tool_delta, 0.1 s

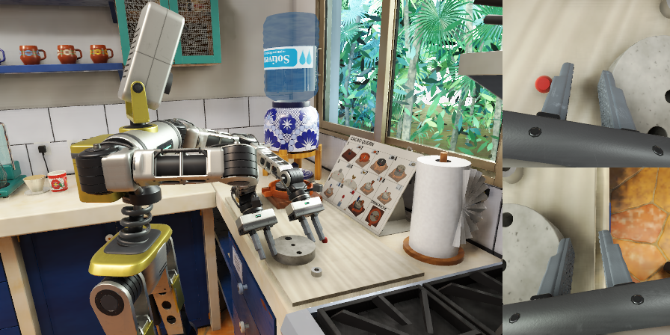R 30 491 854, 30 77 -57, -88 1 -47, 27. L 184 490 936, 29 77 -57, -89 -1 -46, 27. Base. Camera 531, -1 27 96, 100 4 0

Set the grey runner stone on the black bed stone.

R503488498504500502504 L498514505496500500503 B500500500
